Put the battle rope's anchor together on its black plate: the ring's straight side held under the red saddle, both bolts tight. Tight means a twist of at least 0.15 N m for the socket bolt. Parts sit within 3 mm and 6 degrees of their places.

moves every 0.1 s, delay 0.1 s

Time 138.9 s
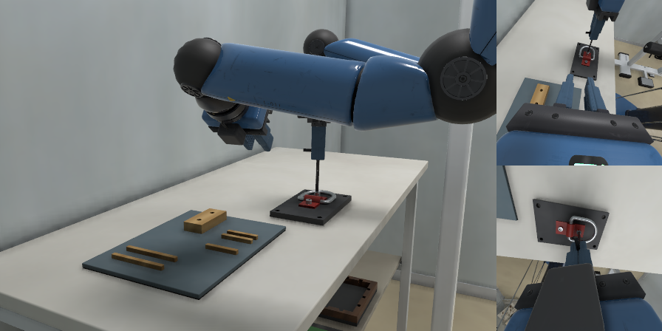C513 R538554499500600500495500600005e609509467 L505537452535557574590500457024e556505374

R500499500500447500500
R500499500500447500500
R500500499501447500500
R501500499501447500500
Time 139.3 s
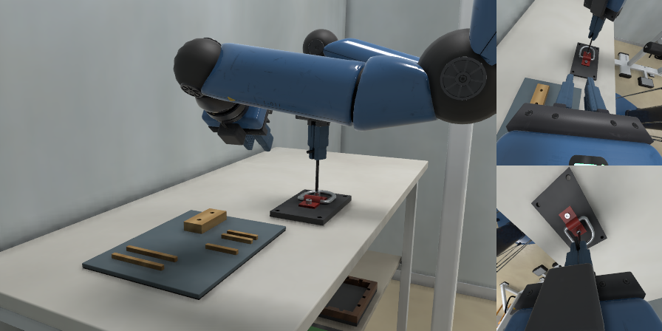C513 R537553499500600500430500572005e609509467 L505537452535557574590500457024e556505374

R501500499500446500500
R501499499500446500500
R501499500500449500500
R500500500500462500500
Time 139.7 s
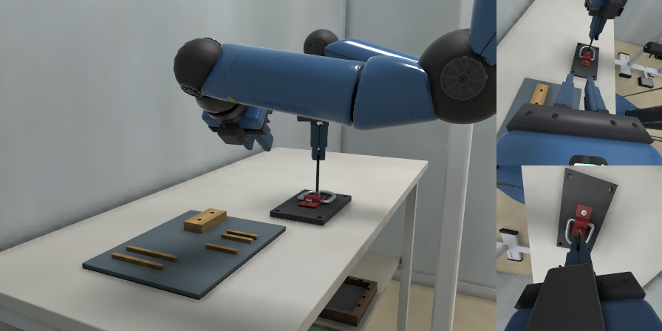C513 R537553498500600501400500498005e610509466 L505537452535557574590500457024e556505374

R500500500500477500500
R500500500500489500500
hold
R500501500
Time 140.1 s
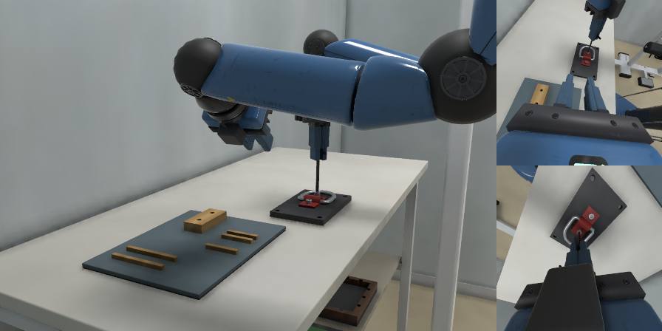C513 R537554498500600501406500467005e610509467 L505537452535557574590500457024e556505374

hold
hold
R500500500
hold
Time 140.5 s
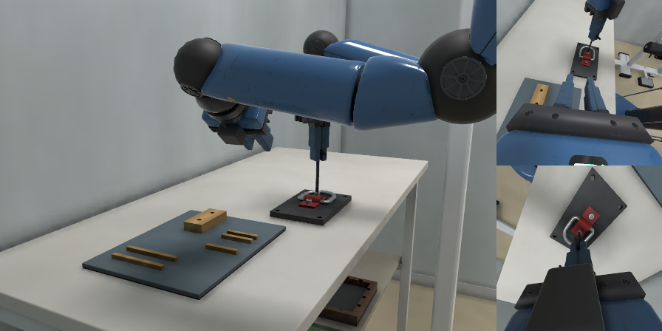C513 R537554498500600500406500467005e610509467 L505537452535557574590500457024e556505374

hold
hold
hold
hold
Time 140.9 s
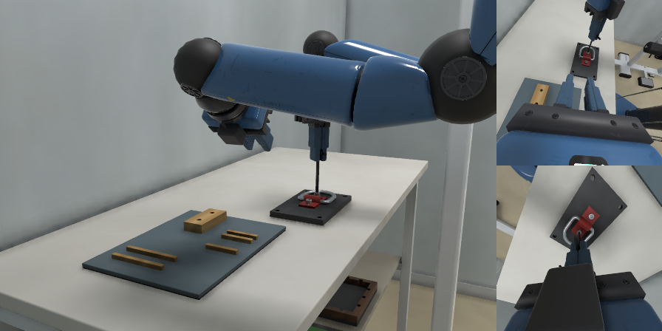C513 R537554498500600500406500467005e610509467 L505537452535557574590500457024e556505374

R501500500
R501500499
hold
hold
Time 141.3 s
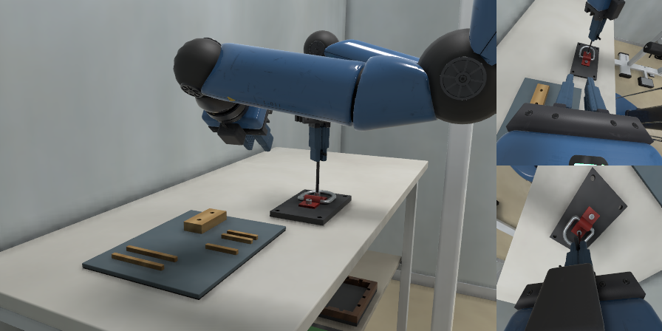C513 R537554498500600501406500467005e610509466 L505537452535557574590500457024e556505374

hold
hold
hold
R500501500
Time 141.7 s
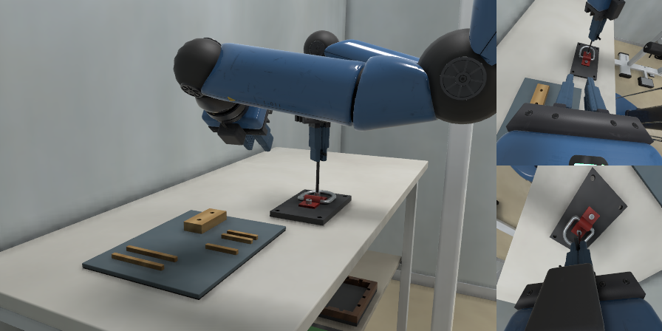C513 R537554498500600501406500467005e610509466 L505537452535557574590500457024e556505374

hold
R500501500
R500501500
hold
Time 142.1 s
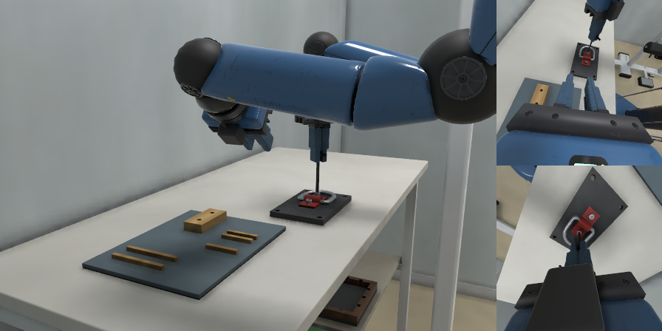C513 R537555498500600501406500467005e610509466 L505537452535557574590500457024e556505374

R500500500500501500500
R500500500500509500500
R500500500500520500500
R500499500500533500500
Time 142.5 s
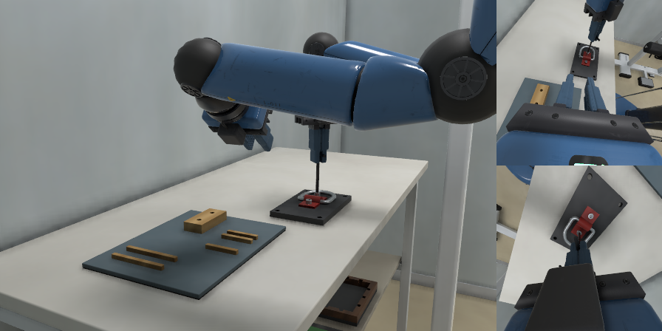C513 R537555498500600500403500477005e610509466 L505537452535557574590500457024e556505374

R499499500500544500500
R499499500500548500500
R499499500500550500500
R500499500500550501500
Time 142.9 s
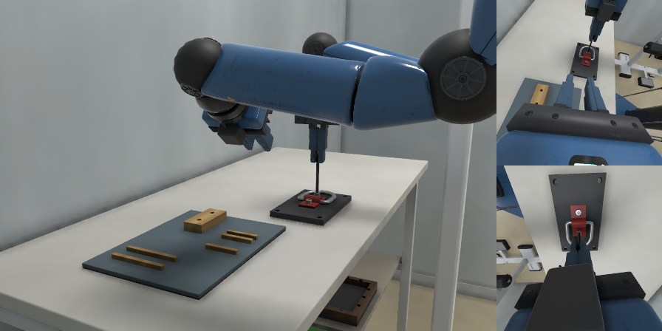C513 R537555499501600500410501543005e609509467 L505537452535557574590500457024e556505374

R501500500500550501500
R500500500500550500500
R500500500500550500500
R500500501500549500500
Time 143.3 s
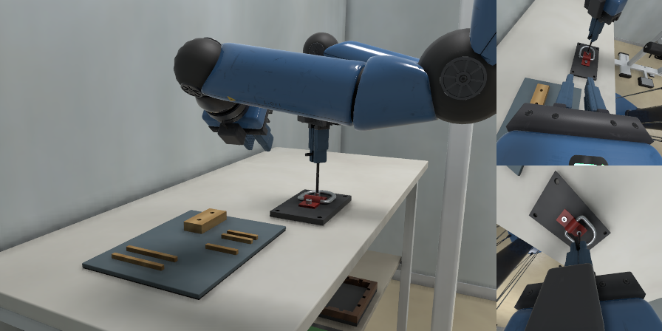C513 R537555499501600500465500594005e610509467 L505537452535557574590500457024e556505374

R500500501500549500500
R500500501500550500500
R500500500501550500500
R500500500501550500500
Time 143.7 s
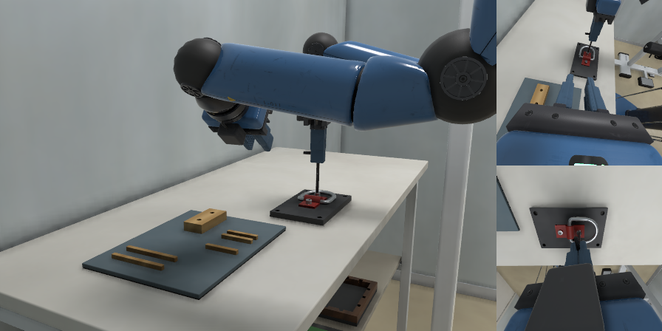C513 R538555499501600500549500587005e609509467 L505537452535557574590500457024e556505374

R500500500500550500500
R500500500500550501500
R500500500500549501500
R500500500500549500500
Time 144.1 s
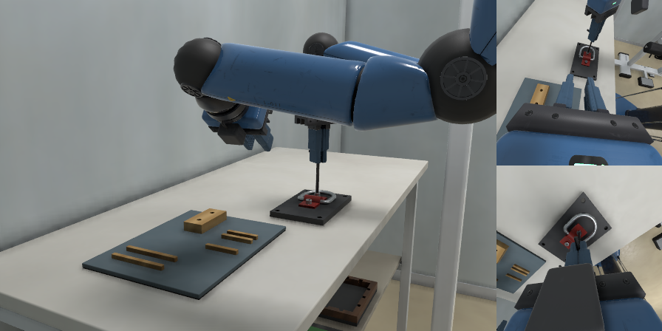C513 R538555498500600500592500538005e610509467 L505537452535557574590500457024e556505374

R500500500500550500500
R500500501500550500500
R500499501500550500500
R501499500501550500500
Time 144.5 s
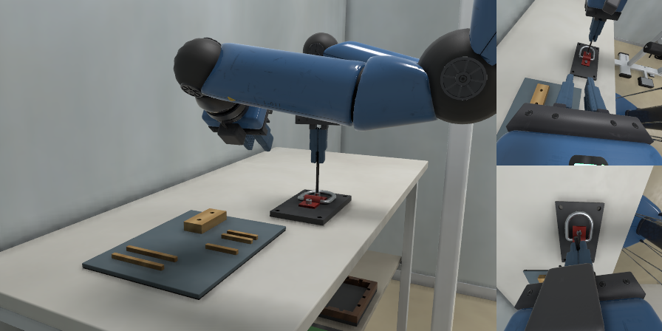C513 R538555498500600499589499454005e609509467 L505537452535557574590500457024e556505374

R501499499501550500500
R501499500500550500500
R501499500500549500500
R501499500500548500500
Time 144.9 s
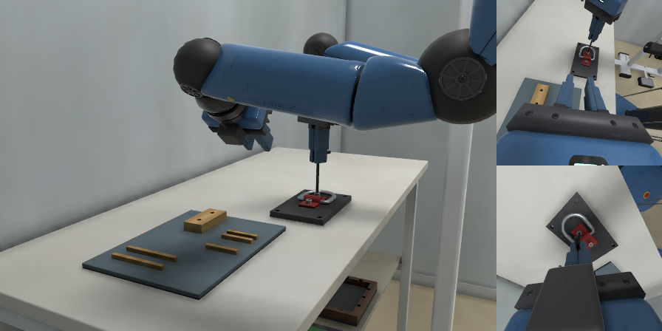C513 R538555498499600499532500405005e610509467 L505537452535557574590500457024e556505374

R501499500501545500500
R501499500501534500500
R501499500500521500500
R501498500500510500500
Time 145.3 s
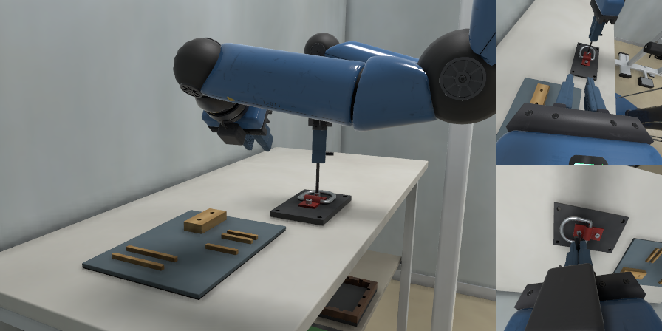C513 R537555498499600500481500402005e610509466 L505537452535557574590500457024e556505374

hold
R500497500
R500497500
R500497500
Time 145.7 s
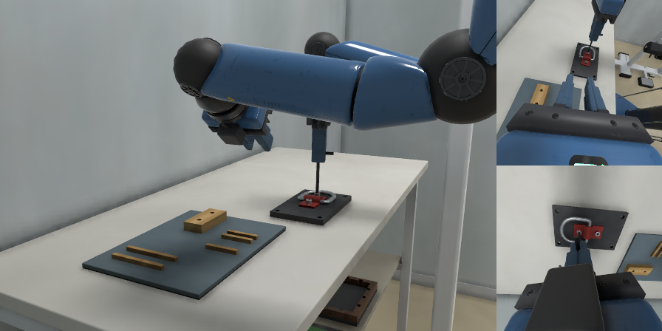C513 R537555498499600500478500402005e610509466 L505537452535557574590500457024e556505374

R500497500500498500500
R500498500500489500500
R500499500500478500500
R500500500500464500500
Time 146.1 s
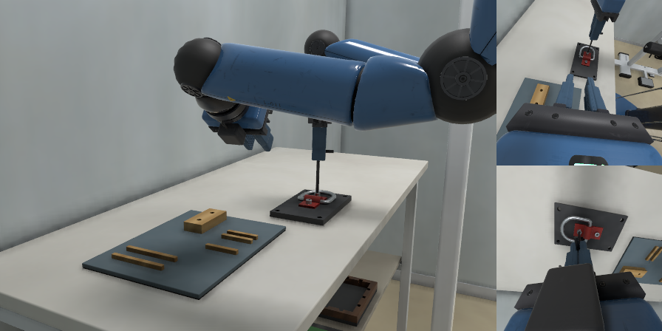C513 R537554498499600500496500400005e610509467 L505537452535557574590500457024e556505374

R500500501500452500500
R500499501500448500500
R500499500500447500500
R500500499500447500500
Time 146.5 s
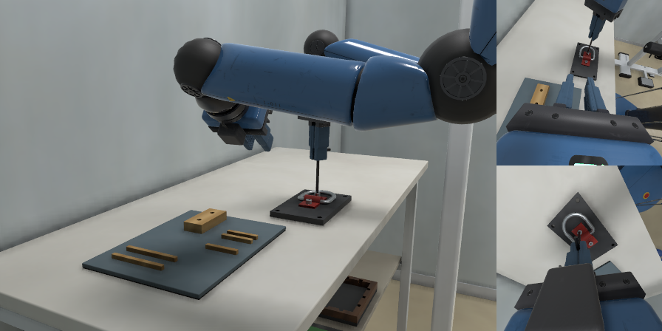C513 R538554498499600499559500419005e610509467 L505537452535557574590500457024e556505374

R499500499500447500500
R499499500500447500500
R500499500500447500500
R500500500500447500500
